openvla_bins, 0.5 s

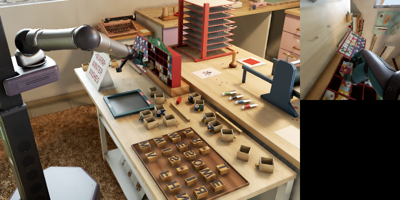R -29 -204 1748, 73 36 58, -41 -43 80, 25, tips 15 18 124, 16 72 126, 7 45 63, -10 42 56, -22 42 51. Base. Camera 788, -3 -87 -49

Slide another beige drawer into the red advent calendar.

131 123 128 126 130 134 26 128 128 128 128 128 128 128 128 128 128 128 128 128 128 128 128 128 128
